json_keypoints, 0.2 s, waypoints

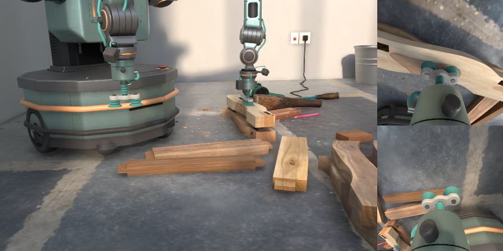R 481 -230 220, 0 0 -100, -56 -83 0, 40. L 344 447 97, 0 0 -100, 86 -52 0, 0. Camera 1143 -680 378, -69 68 -26, 71 71 -3
{"right": {"points": [480.7, -229.8, 339.7, 497.4, -205.0, 219.7, 463.9, -254.8, 219.7]}, "left": {"points": [344.5, 446.9, 217.5, 352.7, 441.7, 97.4, 335.5, 452.0, 97.5]}}

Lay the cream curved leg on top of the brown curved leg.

{"right": {"points": [480.5, -229.9, 339.9, 497.5, -204.9, 220.0, 463.9, -254.7, 219.9]}, "left": {"points": [344.5, 446.5, 209.5, 352.5, 441.6, 89.5, 335.4, 451.9, 89.6]}}
